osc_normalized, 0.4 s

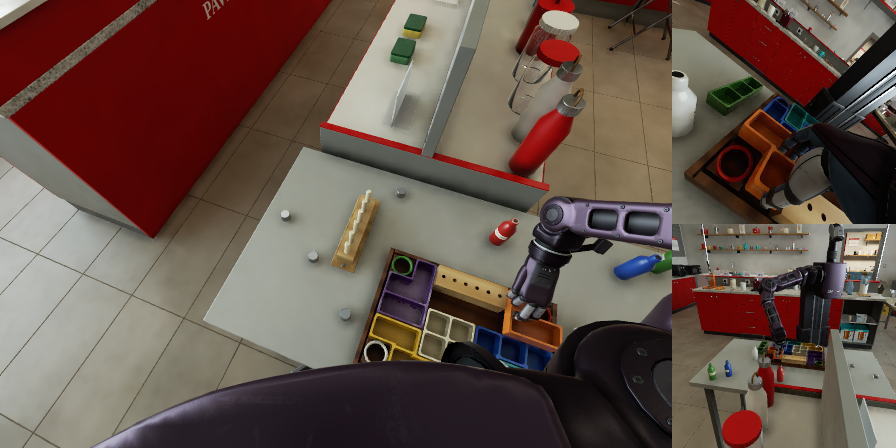R 221 -417 69, -5 -8 -100, -85 52 0, 45, tips 12 11 107, 22 68 106, 2 68 106, -8 34 56, -18 33 50. Base. Camera 115 -14 698, 48 -7 -88, -15 -99 0

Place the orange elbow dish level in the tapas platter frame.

[-0.001, 0.000, -0.017, 0.000, 0.000, 0.000, 0.26, 0.000, 0.000, 0.000, 0.000, 0.000, 0.000, 0.000, 0.000, 0.000, 0.000, 0.000, 0.000, 0.000, 0.000, 0.000, 0.000, 0.000, 0.000]
